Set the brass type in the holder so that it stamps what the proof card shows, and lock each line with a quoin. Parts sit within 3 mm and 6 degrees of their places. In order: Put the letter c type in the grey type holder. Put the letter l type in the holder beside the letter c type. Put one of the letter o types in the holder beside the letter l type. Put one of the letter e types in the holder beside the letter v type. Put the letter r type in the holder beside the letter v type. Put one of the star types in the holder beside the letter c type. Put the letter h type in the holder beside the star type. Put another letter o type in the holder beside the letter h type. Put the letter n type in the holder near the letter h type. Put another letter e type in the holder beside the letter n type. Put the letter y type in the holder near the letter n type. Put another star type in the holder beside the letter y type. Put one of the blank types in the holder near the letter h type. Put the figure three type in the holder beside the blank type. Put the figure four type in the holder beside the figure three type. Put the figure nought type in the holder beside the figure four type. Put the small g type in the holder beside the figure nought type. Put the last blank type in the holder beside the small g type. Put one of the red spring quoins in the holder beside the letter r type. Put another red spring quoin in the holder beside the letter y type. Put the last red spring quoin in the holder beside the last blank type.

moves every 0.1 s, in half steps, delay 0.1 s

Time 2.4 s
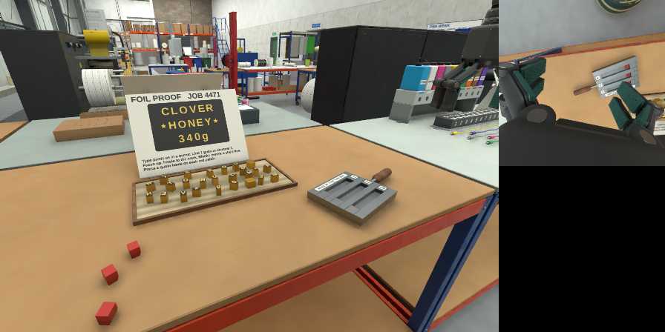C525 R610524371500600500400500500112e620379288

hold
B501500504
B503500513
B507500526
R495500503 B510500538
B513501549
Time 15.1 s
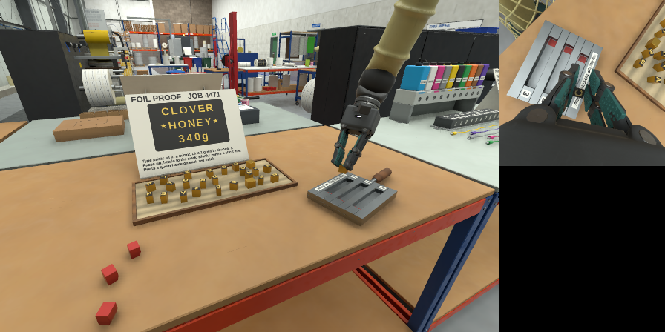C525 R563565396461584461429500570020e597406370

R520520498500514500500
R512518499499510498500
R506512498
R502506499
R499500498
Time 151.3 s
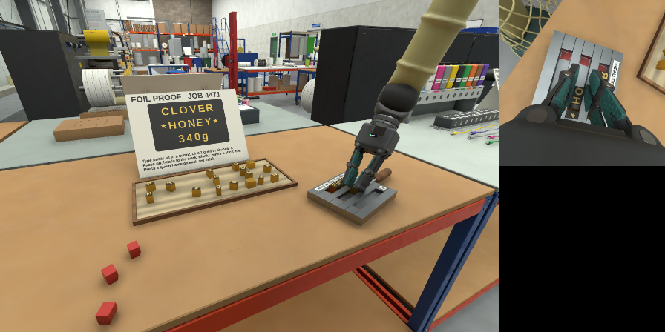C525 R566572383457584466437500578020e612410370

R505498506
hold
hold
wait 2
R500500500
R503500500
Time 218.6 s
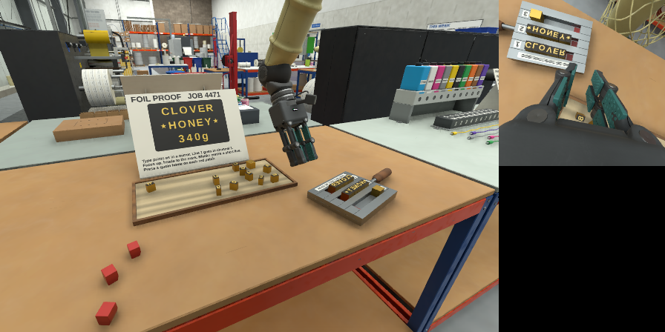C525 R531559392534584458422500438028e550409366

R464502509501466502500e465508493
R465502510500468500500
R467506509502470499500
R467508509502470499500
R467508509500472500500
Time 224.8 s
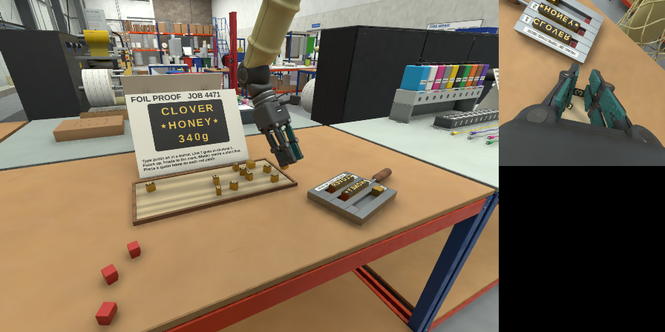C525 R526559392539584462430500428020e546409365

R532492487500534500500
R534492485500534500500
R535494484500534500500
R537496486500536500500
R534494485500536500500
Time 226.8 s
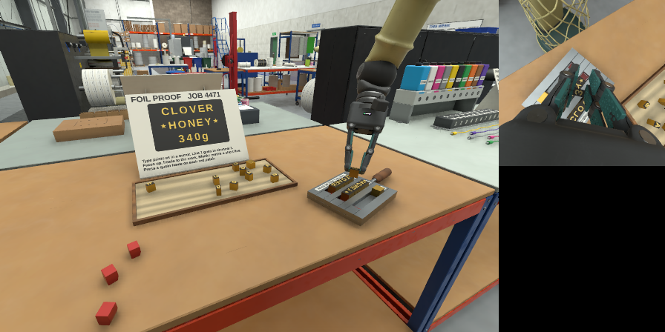C525 R564559379472584453413500550020e600400364

R527506490500526500500
R525506494502526499500
R524506492500524500500
R523504494500522500500
R521506495500522500500
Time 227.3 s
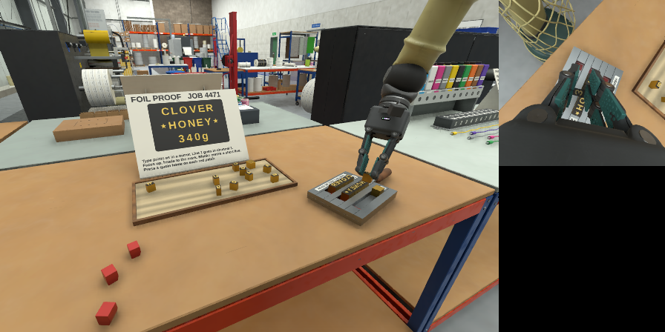C525 R571561377462584461428499569020e612400362

R518508494500520500500
R515510494499516498500
R509516496
R502520499502502499500
R500514500
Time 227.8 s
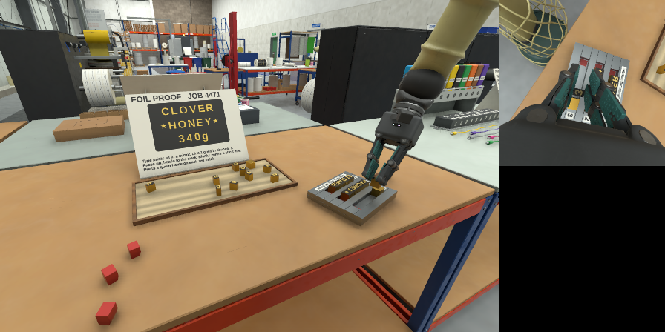C525 R574565376458584466436500577020e618403363

hold
hold
hold
hold
hold
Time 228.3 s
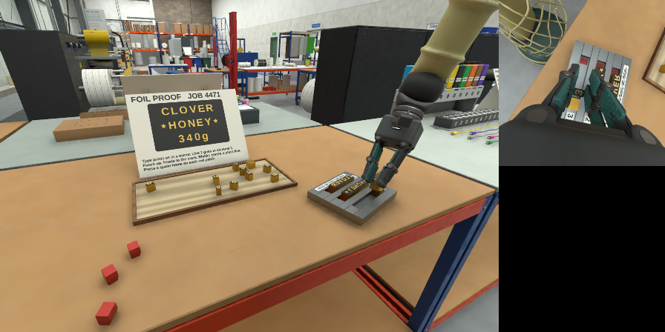C525 R575566376458584466436500577020e618403363

R499506498
R499512498
hold
hold
hold
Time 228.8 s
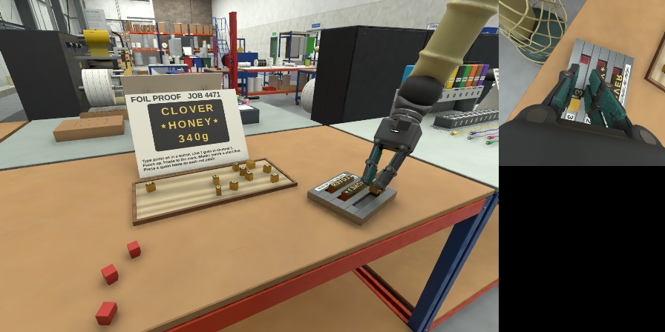C525 R575567376458584466436500577020e618404364

hold
hold
hold
R501504502
R502508503500502500500
R502510503
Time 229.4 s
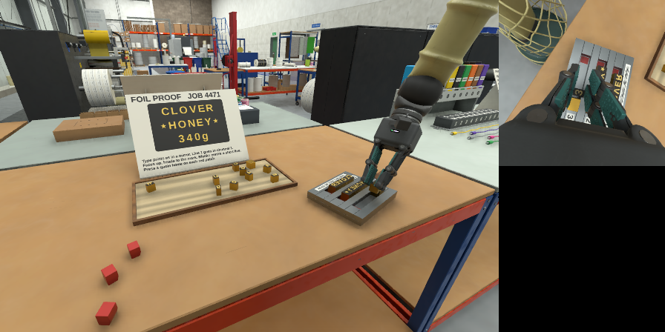C525 R575568376458584466436500577020e618405364

R503508500
R502506499
R499506498
R499506498
R500506500
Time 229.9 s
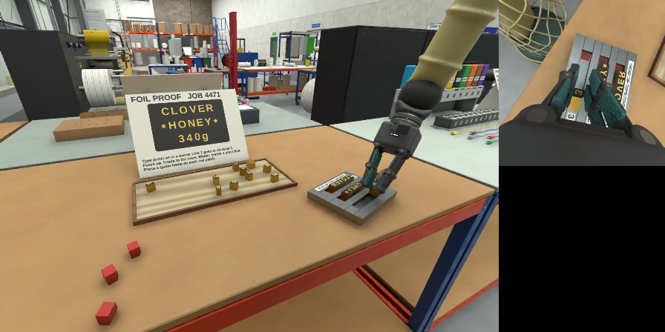C525 R575570377458584466437500578020e619407366

R501506502
R501504502
R500504500
R500502500
R500502500
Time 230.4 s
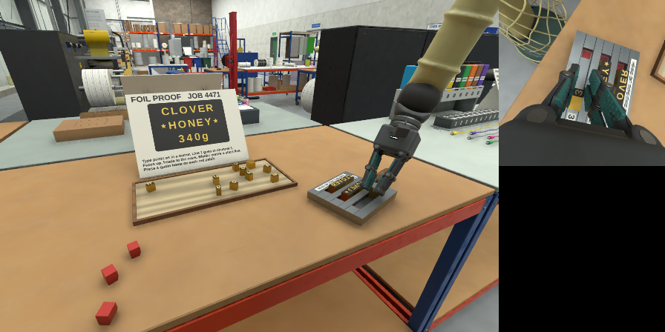C525 R576572377458584466437500578020e620408367

hold
hold
hold
R500498500500500500515
R500498500500500500508
hold
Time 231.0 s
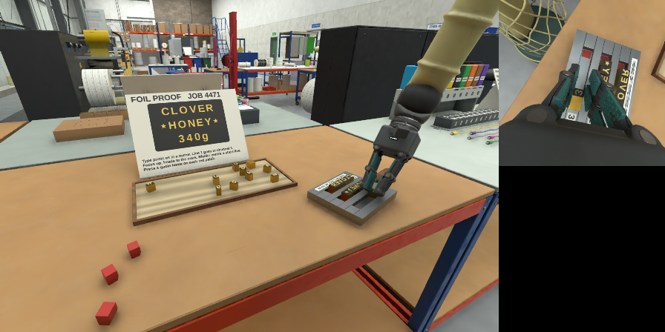C525 R576572377458584466437500578028e620409367

R499500498
R499496498
R499490498
R499478498
R499464498
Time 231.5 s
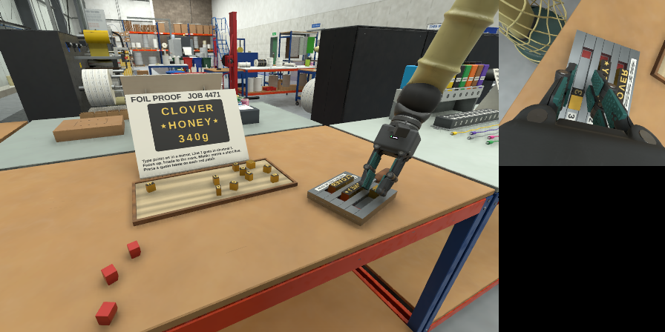C525 R576571377458584466437500578028e619407366

R499468498
R499484498
hold
hold
hold
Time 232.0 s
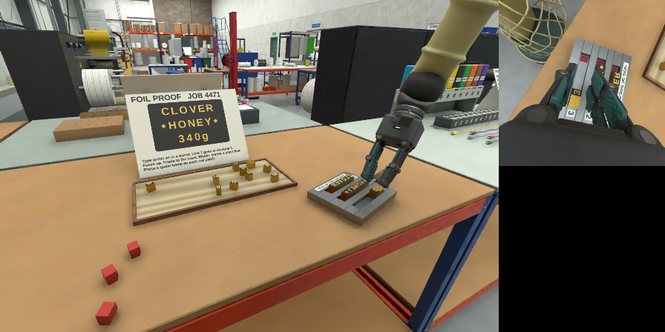C525 R576566377458584466437500578028e618403363

R479490505e497498500
R458484513
R444484518500498500500
R439484517
R430484519500498500500
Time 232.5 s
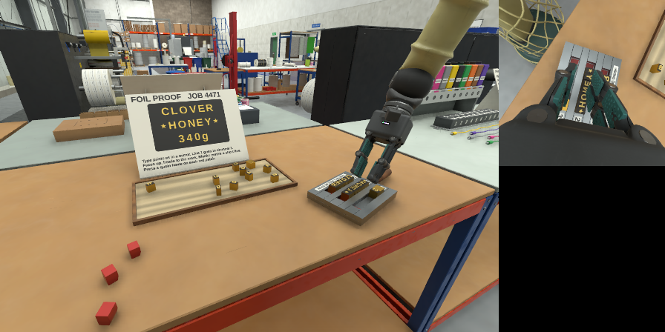C525 R568563380458584466437500577028e614402364

R424484521501498502500
R417488526501498502500
R414492528
R411492530500498500500
R411492530
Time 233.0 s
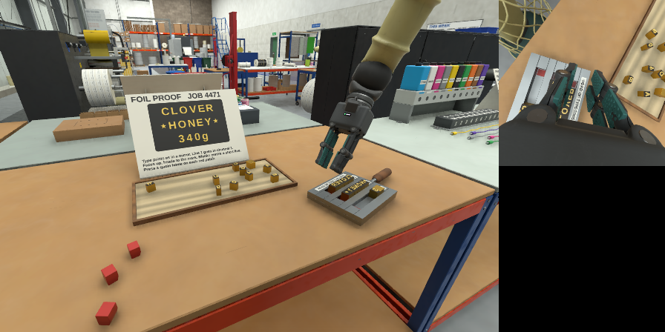C525 R545560387459584465435500576028e596402367

R409494531501498502500
R411496530501498502500
R412500529501498502500
R414502528501498502500
R417508528
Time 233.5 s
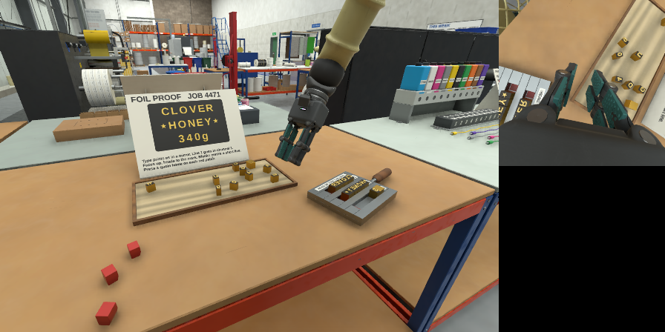C525 R522559395460584464433500574028e581405370

R422512525501498502500
R429514522
R435512520
R444512518500498500500
R453514514
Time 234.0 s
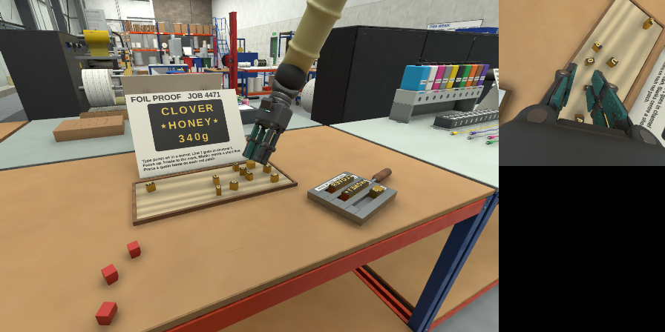C525 R500562402461584463431500573028e563413373

R473514507501500502500
R491512501
R502508499
R502506499
hold
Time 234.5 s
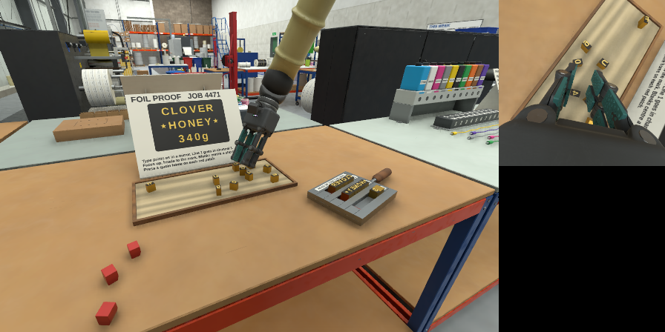C525 R495566403460584463431499572028e561416375

hold
R502500499
hold
hold
hold
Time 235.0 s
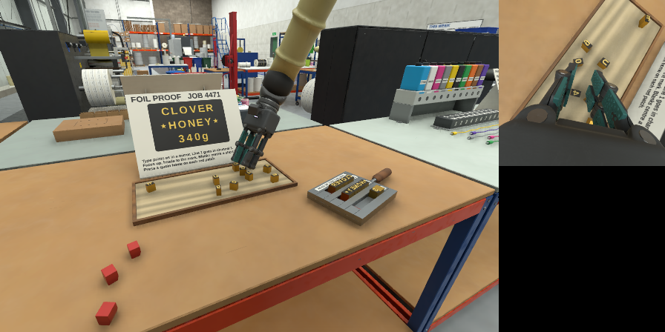C525 R495566403460584463431499572028e561416375

R499502498
R502506499500502500500
R502510499
R502512499500502500500
R500510500
R500510500
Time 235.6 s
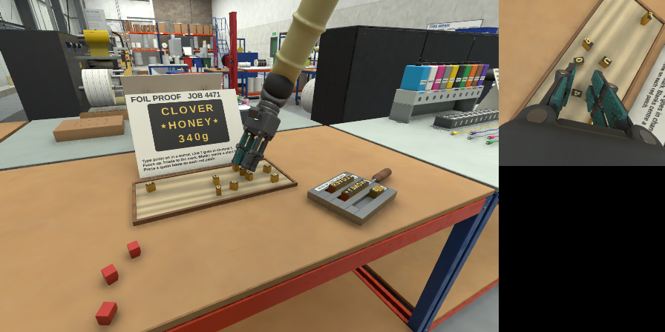C525 R496569403460584463432500573028e561418376

R500510497
R500510497
R500510500
R500512500
R499512498
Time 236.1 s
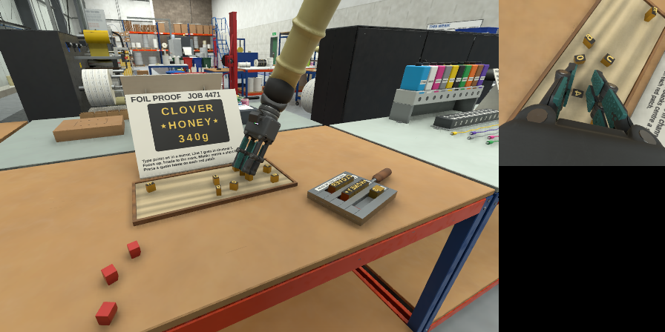C525 R496572403460584463432499573028e561420378

R499510498
R500508500
hold
hold
R499500498
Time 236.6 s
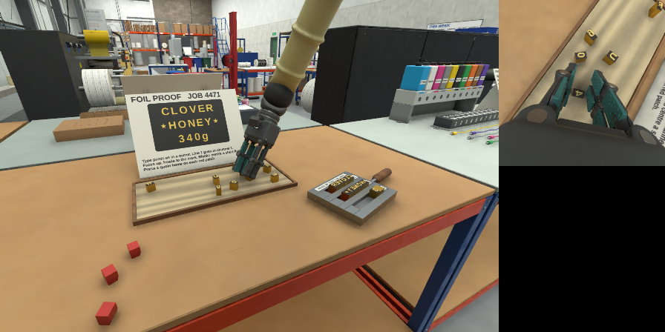C525 R496574403460584463432499573028e561422379

hold
hold
R499498498500500500488
hold
hold
R500500500
hold
R500500500500500500495
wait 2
R500494497
